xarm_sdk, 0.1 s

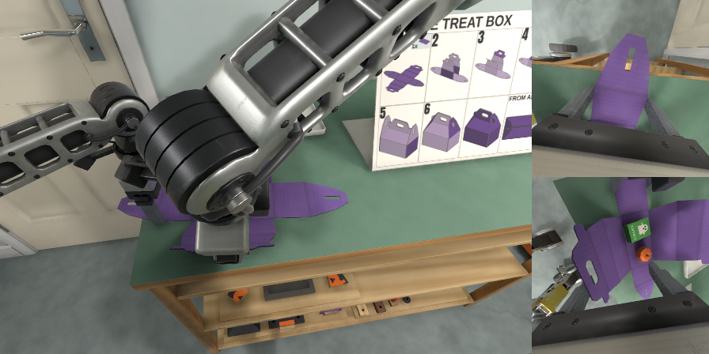R 321 -9 121, 38 -6 -93, 91 -14 38, 95. L 461 128 12, 0 0 -100, 99 -16 0, 89. Base. Head -10 48. Camera 117 -14 425, 66 -12 -74, -18 -98 0
right.set_servo_cartesian([321.2, -8.9, 120.9, 157.7, 0.0, 81.1])
right.set_gripper_position(736)
left.set_servo_cartesian([460.8, 128.1, 12.1, 179.9, 0.1, 80.9])
left.set_gripper_position(686)
base.move(0.0, 0.0, 0.0)
head.move(-10.5, 48.0)

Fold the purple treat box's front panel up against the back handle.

right.set_servo_cartesian([327.2, -10.0, 128.0, 158.2, 0.0, 81.0])
right.set_gripper_position(735)
left.set_servo_cartesian([460.8, 128.1, 11.5, 179.9, 0.1, 80.8])
left.set_gripper_position(618)
